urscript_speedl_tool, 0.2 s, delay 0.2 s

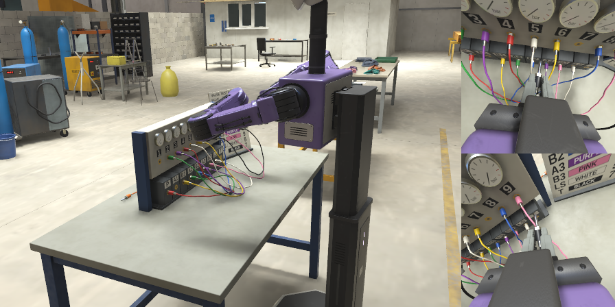R 47 499 2002, -59 75 31, 66 23 71, 14. L -80 486 1786, -49 83 26, 48 1 88, 14. Base. Camera 729, -1 30 95, 100 2 0

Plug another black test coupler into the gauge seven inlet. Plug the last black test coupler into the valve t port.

speedl(in_tool([-0.090, 0.040, 0.191, 0.45, -0.12, -0.21]), a=5) # right
rq_move(255) # right
speedl(in_tool([0.027, 0.137, 0.072, 0.07, 0.10, -0.08]), a=5) # left
rq_move(255) # left
set_base([0.000, 0.000, 0.00])
